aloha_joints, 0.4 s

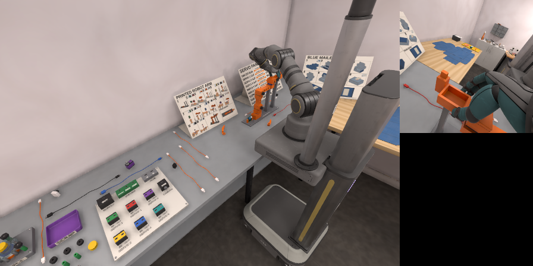R joints 27 54 0 53 144 -100 -18, 431 -337 246, -1 -42 -91, -100 -1 2, 28, tips 13 15 105, 21 55 105, 5 55 106. Torso joints 584. Base. Camera -235 761 785, 66 -43 -62, -61 -78 -11
[0.473, 0.935, -0.002, 0.919, 2.509, -1.741, -0.307, 0.35, 0.013, 0.015, 0.105, 0.021, 0.055, 0.105, 0.005, 0.055, 0.106, 0.584, 0.000, 0.000, 0.000]

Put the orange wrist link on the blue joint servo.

[0.474, 0.944, 0.001, 0.929, 2.509, -1.726, -0.295, 0.16, 0.016, 0.046, 0.095, 0.018, 0.041, 0.100, 0.004, 0.040, 0.100, 0.584, 0.000, 0.000, 0.000]
